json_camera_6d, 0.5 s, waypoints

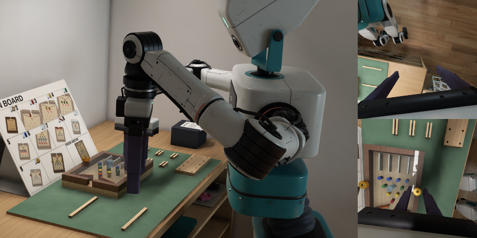R -138 152 1866, -7 96 28, 92 17 -36, 39. L -87 112 1211, -7 96 27, -2 27 -96, 128. Base. Camera 733, 7 -96 -27
{"right": {"position": [-0.138, 0.152, 1.866], "rotation": [0.388, -0.229, 0.893, 0.919, 0.167, -0.357], "gripper": 0.039}, "left": {"position": [-0.087, 0.112, 1.211], "rotation": [0.998, 0.068, 0.001, -0.017, 0.273, -0.962], "gripper": 0.128}, "base": [0.000, 0.000, 0.000]}

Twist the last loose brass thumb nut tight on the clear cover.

{"right": {"position": [-0.139, 0.150, 1.867], "rotation": [0.234, -0.252, 0.939, 0.970, 0.129, -0.207], "gripper": 0.032}, "left": {"position": [-0.086, 0.112, 1.211], "rotation": [0.998, 0.068, 0.001, -0.017, 0.273, -0.962], "gripper": 0.128}, "base": [0.000, 0.000, 0.000]}
